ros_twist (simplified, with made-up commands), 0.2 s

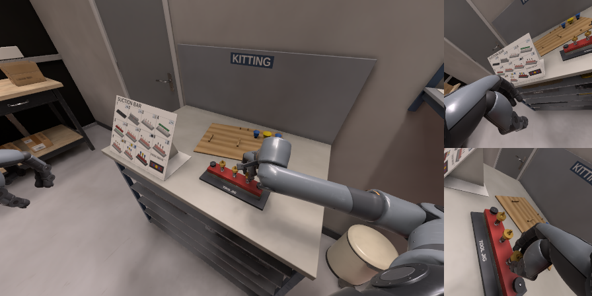R 500 -243 954, 0 1 -100, 99 -14 0, 19, tips 17 29 123, 25 65 124, 6 64 124, -13 42 57. L 450 301 1129, 0 0 -100, -96 29 0, 32, tips 17 -22 124, 26 -71 124, 6 -71 124, -13 -40 67. Base. Head -17 38. Camera 132 -24 1413, 75 -23 -62, -29 -96 0

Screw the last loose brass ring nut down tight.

right_twist: {linear: {x: 0.005, y: -0.004, z: -0.002}, angular: {x: -0.01, y: 0.02, z: -2.03}}
right_gripper: {position: 0.005}
right_thumb: {thumb_x: -0.005, thumb_y: -0.056, thumb_z: 0.016}
right_index: {index_x: 0.005, index_y: 0.031, index_z: 0.006}
right_middle: {middle_x: 0.000, middle_y: 0.020, middle_z: 0.006}
right_ring: {ring_x: 0.000, ring_y: 0.000, ring_z: 0.000}
left_twist: {linear: {x: 0.000, y: 0.000, z: 0.000}, angular: {x: 0.00, y: 0.00, z: 0.00}}
left_gripper: {position: 0.032}
left_thumb: {thumb_x: 0.000, thumb_y: 0.000, thumb_z: 0.000}
left_index: {index_x: 0.000, index_y: 0.000, index_z: 0.000}
left_middle: {middle_x: 0.000, middle_y: 0.000, middle_z: 0.000}
left_ring: {ring_x: 0.000, ring_y: 0.000, ring_z: 0.000}
cmd_vel: {linear: {x: 0.000, y: 0.000}, angular: {z: 0.00}}
head: {pan: 0.00, tilt: 0.00}
